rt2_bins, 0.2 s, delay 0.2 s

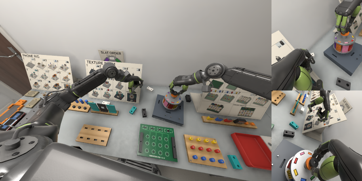R 516 -131 178, 4 1 -100, 25 97 1, 20, tips 14 28 124, 25 64 125, 7 63 125, -10 42 56, -22 41 51. L 479 102 166, -20 -37 -91, -89 46 1, 30, tips 16 -16 108, 16 -78 108, 6 -43 74, -10 -40 66, -21 -39 60. Base. Camera 101 19 610, 64 16 -75, 25 -97 0

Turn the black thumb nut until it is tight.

0 128 129 128 129 128 105 241 128 128 128 128 128 128 128 128 128 128 128 128 128 128 128 128 128 128 128 128 128 174 128 128 128 128 128 128 128 128 128 128 128 128 128 128 128 128 128 128
